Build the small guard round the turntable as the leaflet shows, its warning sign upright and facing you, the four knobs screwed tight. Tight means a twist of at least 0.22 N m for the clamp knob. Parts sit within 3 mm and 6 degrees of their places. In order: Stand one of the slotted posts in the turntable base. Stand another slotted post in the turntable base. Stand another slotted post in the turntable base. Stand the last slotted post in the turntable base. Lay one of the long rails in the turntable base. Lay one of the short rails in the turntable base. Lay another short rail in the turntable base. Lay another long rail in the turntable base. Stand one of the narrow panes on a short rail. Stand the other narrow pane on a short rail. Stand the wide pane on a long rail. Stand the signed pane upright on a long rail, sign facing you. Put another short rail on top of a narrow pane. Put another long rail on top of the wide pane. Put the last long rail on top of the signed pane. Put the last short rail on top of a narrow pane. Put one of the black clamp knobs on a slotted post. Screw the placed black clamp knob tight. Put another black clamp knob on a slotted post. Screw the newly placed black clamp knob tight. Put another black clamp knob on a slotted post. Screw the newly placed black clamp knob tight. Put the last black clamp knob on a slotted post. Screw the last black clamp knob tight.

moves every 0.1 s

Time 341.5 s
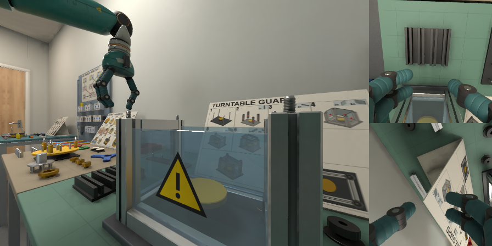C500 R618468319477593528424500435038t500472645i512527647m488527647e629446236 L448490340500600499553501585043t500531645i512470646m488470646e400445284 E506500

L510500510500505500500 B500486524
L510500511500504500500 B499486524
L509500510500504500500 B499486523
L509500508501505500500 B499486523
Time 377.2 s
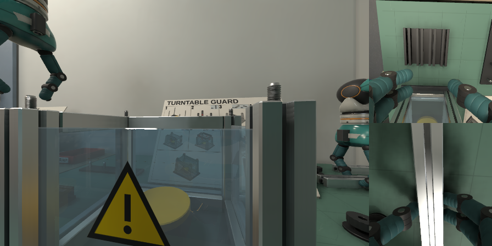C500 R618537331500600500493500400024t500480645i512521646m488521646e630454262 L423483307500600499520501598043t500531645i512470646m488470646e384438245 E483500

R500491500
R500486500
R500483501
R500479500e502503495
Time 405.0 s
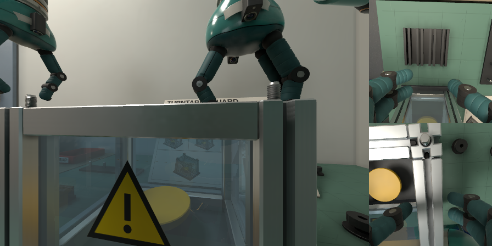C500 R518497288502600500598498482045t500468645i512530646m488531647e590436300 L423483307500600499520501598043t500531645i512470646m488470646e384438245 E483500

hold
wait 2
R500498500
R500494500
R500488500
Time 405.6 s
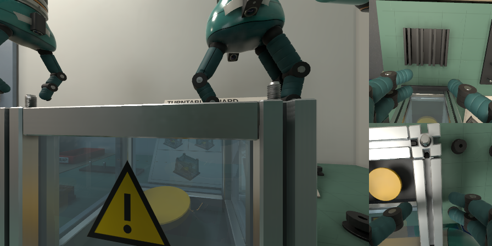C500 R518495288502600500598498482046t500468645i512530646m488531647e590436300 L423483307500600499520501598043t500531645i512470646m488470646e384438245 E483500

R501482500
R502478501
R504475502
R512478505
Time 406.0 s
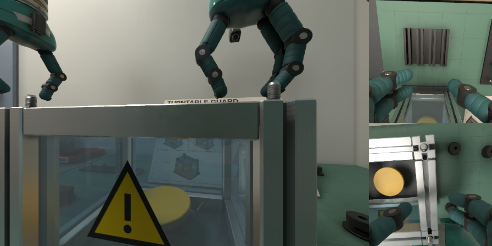C500 R519485288502600500598498482046t500468645i512530646m488531647e592433298 L423483307500600499520501598043t500531645i512470646m488470646e384438245 E483500

R525485509
R536494513
R542500515500500501500e541513475
R544502515e540514472
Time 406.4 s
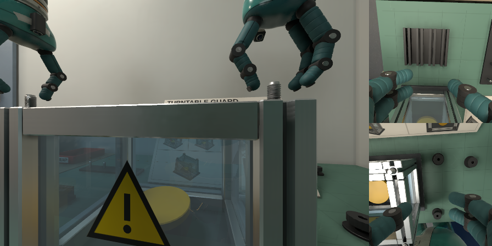C500 R535483294500600500598500482046t500468645i512530646m488531647e606437289 L423483307500600499520501598043t500531645i512470646m488470646e384438245 E483500

R544501515e536515471
R544501515
R544501515
R544500516
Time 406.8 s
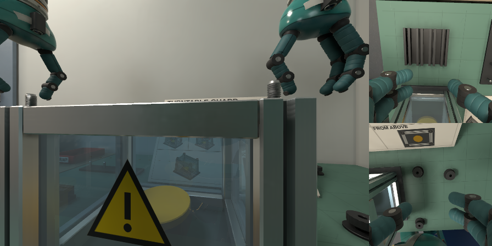C500 R555483301500600500598500482046t500468645i512530646m488531647e620444276 L423483307500600499520501598043t500531645i512470646m488470646e384438245 E483500

R545501516
R544503517500500500500
R542505518
R540508520501500500500
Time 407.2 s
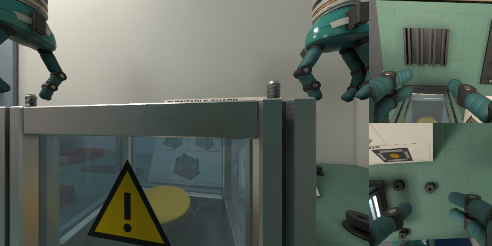C500 R574485308499600499598500482046t500468645i512530646m488531647e628449264 L423483307500600499520501598043t500531645i512470646m488470646e384438245 E483500

R537511522
R533513524
R529516527
R526519530
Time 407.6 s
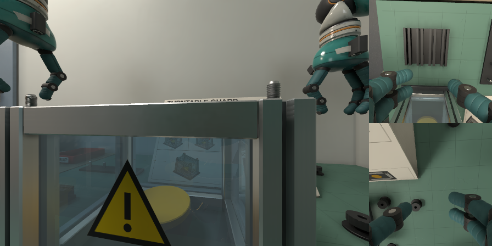C500 R588491319499600500598501482046t500468645i512530646m488531647e630450260 L423483307500600499520501598043t500531645i512470646m488470646e384438245 E483500

R525522531
R524523532
R524523532
R523523533
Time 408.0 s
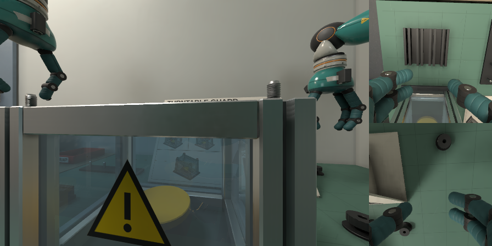C500 R599501333499600499598501482046t500468645i512530646m488531647e629450264 L423483307500600499520501598043t500531645i512470646m488470646e384438245 E483500

R521522533
R520521532
R518519528
R516516523
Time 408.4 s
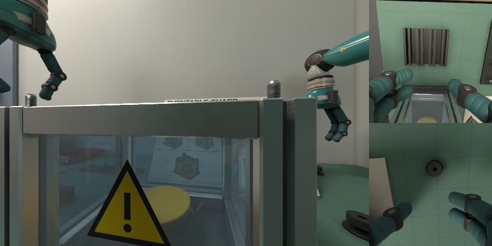C500 R608510346499600499598500482046t500468645i512530646m488531647e625451272 L423483307500600499520501598043t500531645i512470646m488470646e384438245 E483500

R513513519
R510511515e493499511
R507508511
R505504508
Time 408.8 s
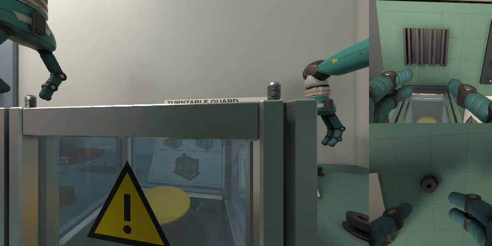C500 R612514352499600500598500482046t500468645i512530646m488531647e622452278 L423483307500600499520501598043t500531645i512470646m488470646e384438245 E483500

hold
hold
hold
Rt500498501i500502501m500502500
Rt500489504i500512503m500511503
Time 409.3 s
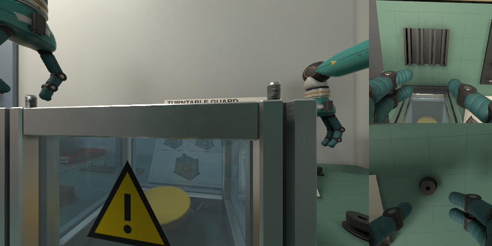C500 R613515352500600500598500482046t500468645i512531647m488531647e622452278 L423483307500600499520501598043t500531645i512470646m488470646e384438245 E483500

Rt500474504i500526503m500523503
Rt500464500i500532501m500535501
Rt500468497i500529498m500532497
Rt500480496i500521497
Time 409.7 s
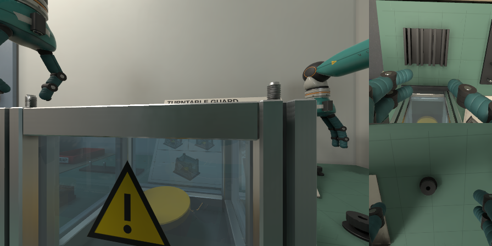C500 R613515352500600500598500482121t500429647i512566649m488568648e622452278 L423483307500600499520501598043t500531645i512470646m488470646e384438245 E483500

Rt500491497m500510497
Rm500504499
Rt500499499i500501499
R500501500t500508500i500492500m500492500
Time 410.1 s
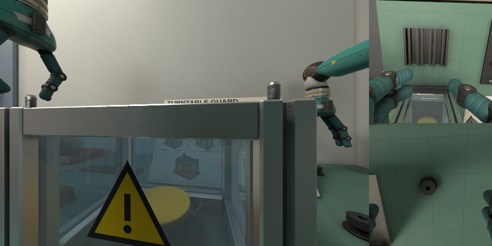C500 R613515352500600500598500482126t500425645i512573647m488574647e622452278 L423483307500600499520501598043t500531645i512470646m488470646e384438245 E483500

R499503500t500513500i500488500m500488500
R499506500t500512500i500489500m500489500
R499509500t500509499i500490499m500490499
R498510500t500506500i500490500m500489500
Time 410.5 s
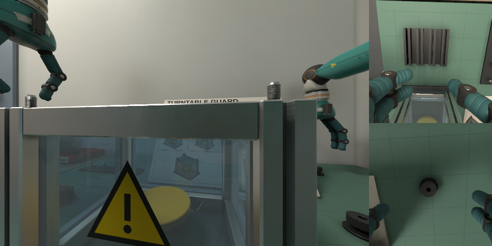C500 R612518352500600500598500482102t500440645i512558647m488559647e622452278 L423483307500600499520501598043t500531645i512470646m488470646e384438245 E483500

R498510500t500506500i500490500m500489500
R498510500t500506500i500489500m500488500
R499511501t500507500i500489500m500489500
R499511501t500507500i500489500m500489500
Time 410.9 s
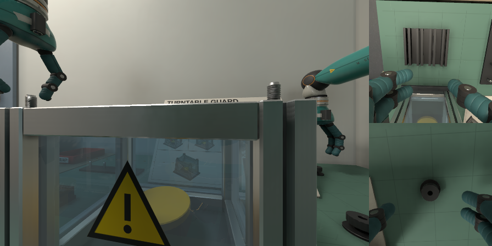C500 R611522352500600500598500482081t500447646i512546647m488545647e622453279 L423483307500600499520501598043t500531645i512470646m488470646e384438245 E483500

R499511500t500508500i500489500m500488500
R498511500t500508500i500489500m500488500
R498511499t500509500i500489500m500490500
R498510499t500509500i500495500m500495500
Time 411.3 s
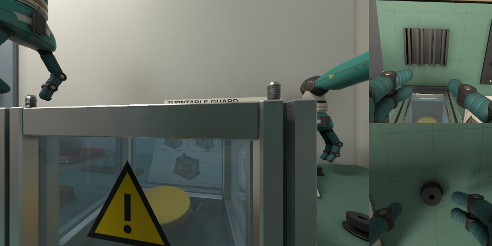C500 R611527352500600500598500482059t500457646i512533647m488532647e622454280 L423483307500600499520501598043t500531645i512470646m488470646e384438245 E483500

R499507500t500510500i500495500m500497500
R500504501t500503500i500498500
Rt500506499i500493499m500493499
Rt500503500i500499500m500499500
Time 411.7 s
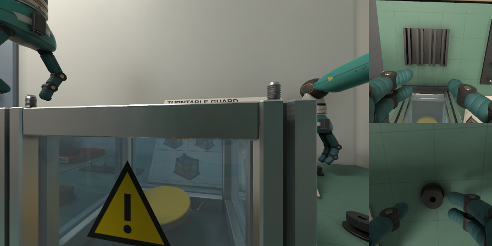C500 R610529353500600500598500482047t500464645i512529647m488528646e621454280 L423483307500600499520501598043t500531645i512470646m488470646e384438245 E483500

R500500500t500505500
Rt500505499i500498499m500498499
Rt500503500i500501500m500501500
R500502499t500501500
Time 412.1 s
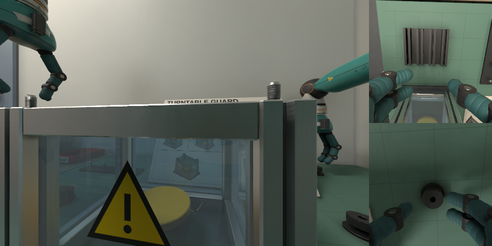C500 R610529353500600500598500482042t500469645i512528646m488528646e621454280 L423483307500600499520501598043t500531645i512470646m488470646e384438245 E483500

R500503499
R500504500
R500505500
R500506500
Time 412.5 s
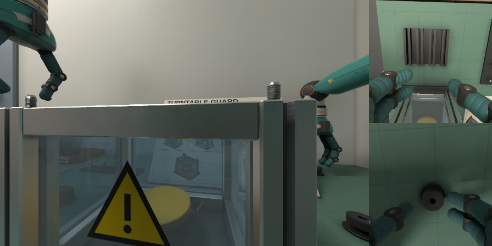C500 R610531352500600500598500482044t500469645i512530647m488529647e621455280 L423483307500600499520501598043t500531645i512470646m488470646e384438245 E483500

R500505500
R500505501
R500505501
R500506500
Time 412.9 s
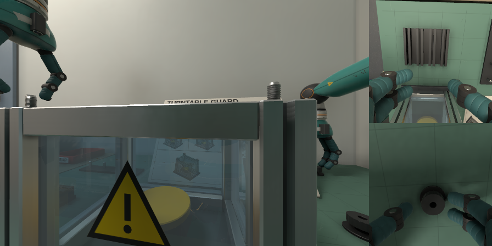C500 R610533353500600500598500482044t500469645i512530647m488529647e621455281 L423483307500600499520501598043t500531645i512470646m488470646e384438245 E483500

R500506499
R500505499
R500504500
R500503501
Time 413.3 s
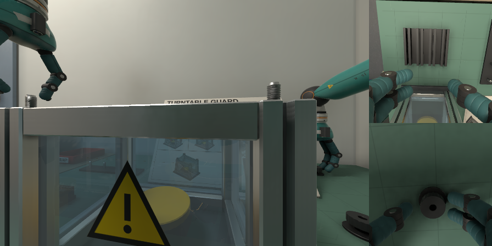C500 R611535352500600500598500482044t500469645i512530647m488529647e621456281 L423483307500600499520501598043t500531645i512470646m488470646e384438245 E483500

R500503501
hold
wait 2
Rt500504500i500495500m500495500
hold
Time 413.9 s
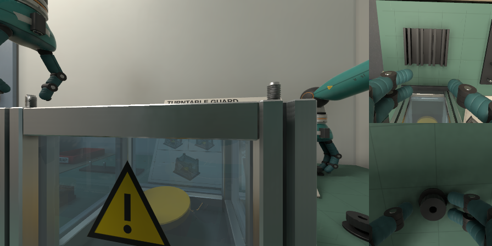C500 R610536353500600500598500482042t500470645i512529647m488529647e621456282 L423483307500600499520501598043t500531645i512470646m488470646e384438245 E483500

Rt500504500i500495500m500495500
Rt500504500i500495500m500495500
Rt500504500i500495500m500495500
Rt500504500i500495500m500495500
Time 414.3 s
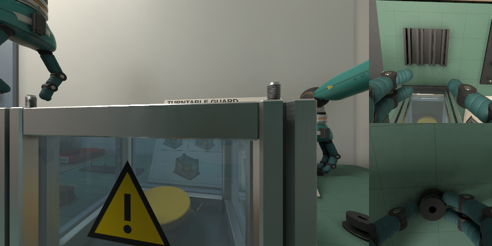C500 R611536353500600500598500482031t500475645i512523647m488522647e621456282 L423483307500600499520501598043t500531645i512470646m488470646e384438245 E483500

Rt500504500i500494500m500495500
Rt500504500i500494500m500495500
Rt500500501i500499500m500499500
Rt500506498i500496498m500496498
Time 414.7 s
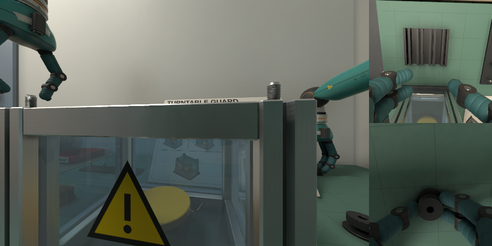C500 R611536353500600500598500482026t500476646i512519647m488519647e621456282 L423483307500600499520501598043t500531645i512470646m488470646e384438245 E483500

Rt500512496i500491497m500492497
Rt500517493i500487495m500488495
Rm500489496
Rt500516494i500487495m500488496
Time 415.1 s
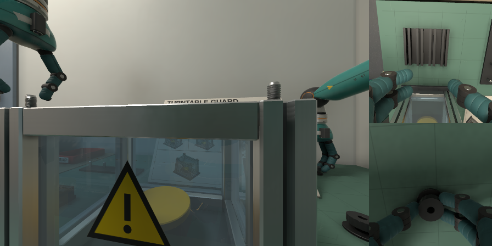C500 R611536352500600500598500482023t500479645i512518647m488518646e621456282 L423483307500600499520501598043t500531645i512470646m488470646e384438245 E483500

hold
hold
R500496500
R500491500
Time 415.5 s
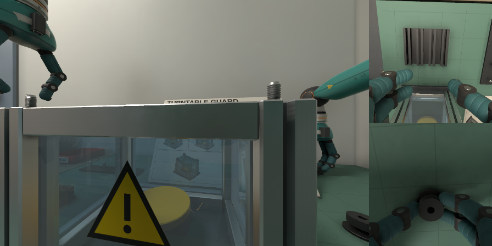C500 R611535352500600500598500482023t500479645i512518646m488518646e621456281 L423483307500600499520501598043t500531645i512470646m488470646e384438245 E483500

R500486500
R500483500
R500478499
R499475498
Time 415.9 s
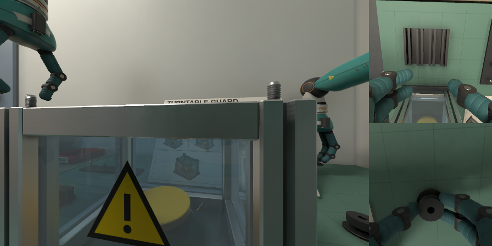C500 R610526352500600500598500482023t500479645i512518646m488518646e622454280 L423483307500600499520501598043t500531645i512470646m488470646e384438245 E483500

R496472495
R494471490
R492470482
R489471476
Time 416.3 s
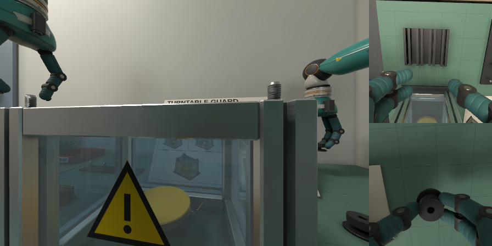C500 R607514346500600500598500482022t500479645i512518646m488518646e624452275 L423483307500600499520501598043t500531645i512470646m488470646e384438245 E483500

R488472472
R489473470
R488474468
R486473468
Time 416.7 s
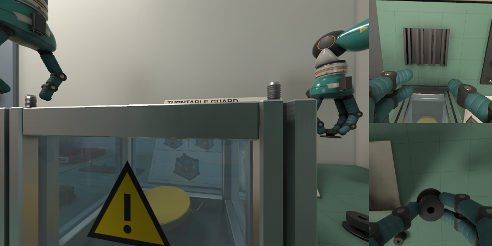C500 R602502333500600501598500482022t500479645i512518646m488518646e629450264 L423483307500600499520501598043t500531645i512470646m488470646e384438245 E483500

R485473469
R486473470e506504486
R486474470
R484476472
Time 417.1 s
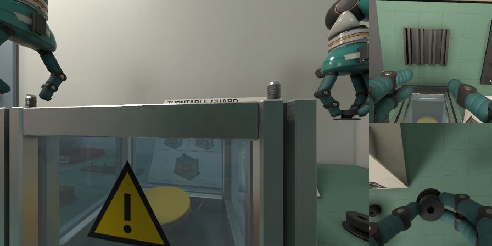C500 R595490320500600501598500482022t500479645i512518646m488518646e631451257 L423483307500600499520501598043t500531645i512470646m488470646e384438245 E483500

R482479474
R479480477
R476482481
R472485486
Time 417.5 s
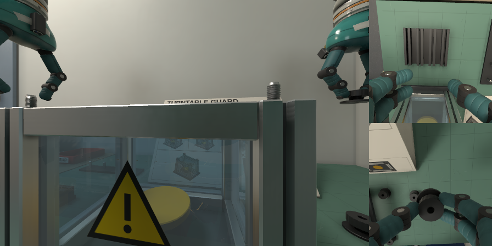C500 R586482310500600501598500482022t500479645i512518646m488518646e631451257 L423483307500600499520501598043t500531645i512470646m488470646e384438245 E483500

R469489490
R466494493
R463496497
R460497500
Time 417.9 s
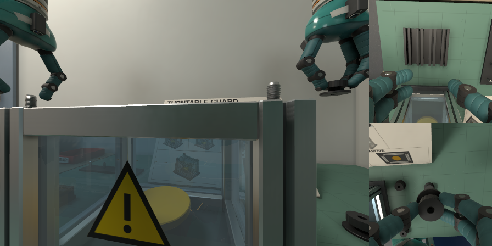C500 R570479308500600500598500482022t500479645i512518646m488518646e627448266 L423483307500600499520501598043t500531645i512470646m488470646e384438245 E483500

R458498502
R456498502
R456499503e475487530
R456500504
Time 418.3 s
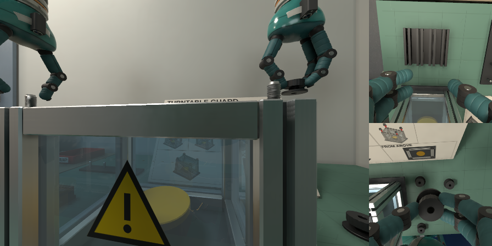C500 R553478309500600500598500482022t500479645i512518646m488518646e618443280 L423483307500600499520501598043t500531645i512470646m488470646e384438245 E483500

R456499503
R456500503
R457499504
R458499504
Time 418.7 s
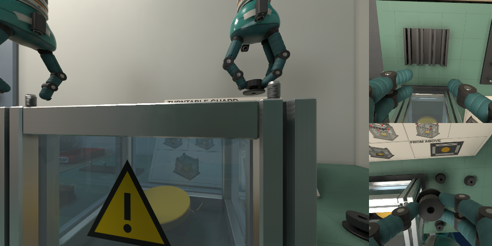C500 R532478311500600500598500482022t500479645i512518646m488518646e604438292 L423483307500600499520501598043t500531645i512470646m488470646e384438245 E483500

R458499503
R458499502
R457498502e462490515
R457498502
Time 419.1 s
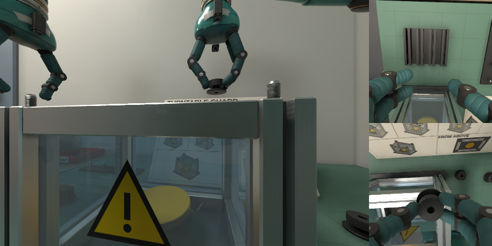C500 R513477312500600500598500482022t500479645i512518646m488518646e587435301 L423483307500600499520501598043t500531645i512470646m488470646e384438245 E483500

R457499501
R458500501
R458500501
R458500502
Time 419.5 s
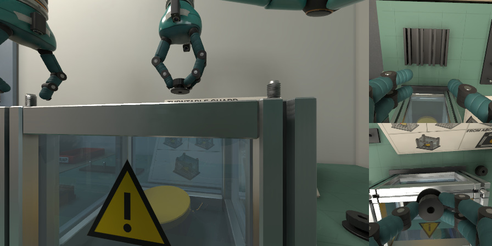C500 R497477313500600500598500482022t500479645i512518646m488518646e569433306 L423483307500600499520501598043t500531645i512470646m488470646e384438245 E483500

R458500502
R458501503e460496500
R461501504
R464501504
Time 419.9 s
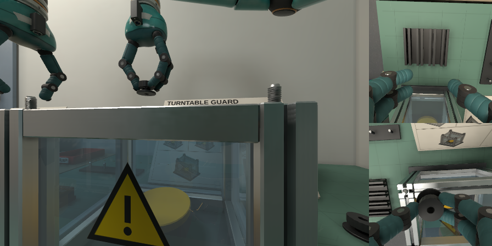C500 R477478314500600500598500482022t500479645i512518646m488518646e551432306 L423483307500600499520501598043t500531645i512470646m488470646e384438245 E483500

R469504505
R474506505
R484510503
R493513502
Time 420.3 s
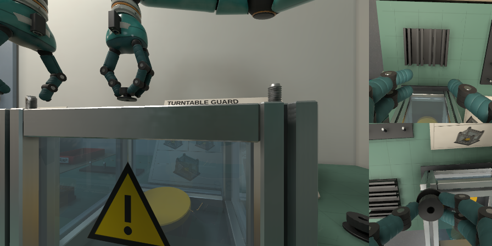C500 R467481316500600500598500482022t500479645i512518646m488518646e540434306 L423483307500600499520501598043t500531645i512470646m488470646e384438245 E483500

R498512501
R499509500
R500505500
hold
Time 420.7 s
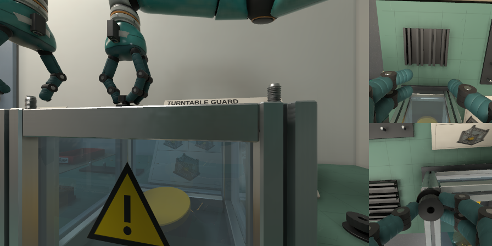C500 R467484316500600500598500482022t500479645i512518646m488518646e540436307 L423483307500600499520501598043t500531645i512470646m488470646e384438245 E483500

hold
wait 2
R499500500
R499501500
R500502499
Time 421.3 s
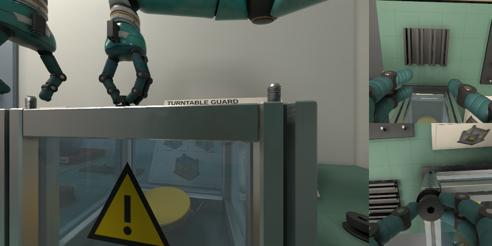C500 R467485316500600500598500482022t500479645i512518646m488518646e540436307 L423483307500600499520501598043t500531645i512470646m488470646e384438245 E483500

hold
R501502500
R500502500
R500502500
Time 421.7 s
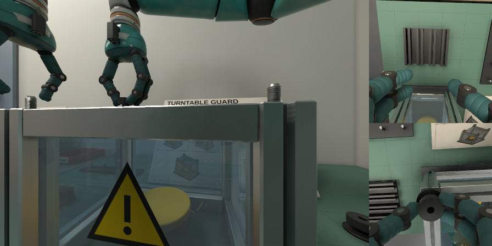C500 R467486316500600500598500482022t500479645i512518646m488518646e540437307 L423483307500600499520501598043t500531645i512470646m488470646e384438245 E483500

R499502500
hold
R500502500
R500502500
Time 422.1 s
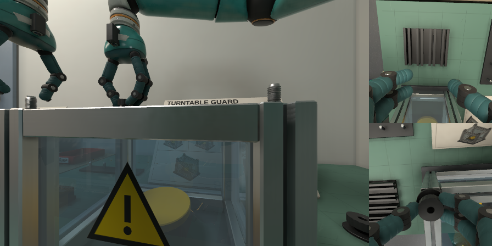C500 R467486316500600500598500482022t500479645i512518646m488518646e540437307 L423483307500600499520501598043t500531645i512470646m488470646e384438245 E483500

R500502500
R500502500
R500503500
R500503500
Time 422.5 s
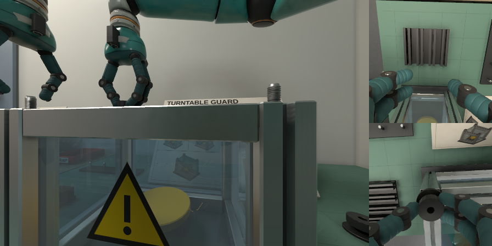C500 R467487316500600500598500482022t500479645i512518646m488518646e540437307 L423483307500600499520501598043t500531645i512470646m488470646e384438245 E483500

R500502500
R499502500
R499502500
R500502500
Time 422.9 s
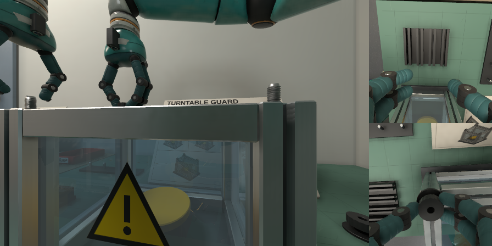C500 R467488316500600500598500482022t500479645i512518646m488518646e540438308 L423483307500600499520501598043t500531645i512470646m488470646e384438245 E483500

hold
hold
hold
hold
R500500500
R500501500
hold
R500501500
R500502500
hold
R500500500
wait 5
Rt500514495i500488496
Rt500511496i500490497m500491497
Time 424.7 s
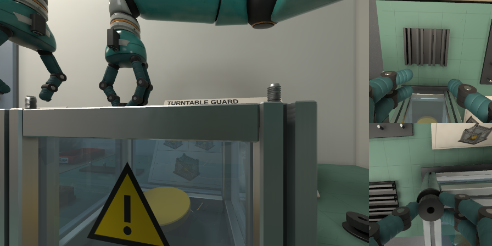C500 R467488316500600500598500482023t500478645i512519647m488518646e540438308 L423483307500600499520501598043t500531645i512470646m488470646e384438245 E483500

Rt500510497i500491498m500492498
Rt500509497i500492498m500493498
Rt500508498i500493498m500494499
hold
Rt500507498i500494498
Rm500495498
Rt500507498
hold
hold
Rt500506498m500495499
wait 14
R500500500501504500500
R500500500501510500500
R500501500500514500500
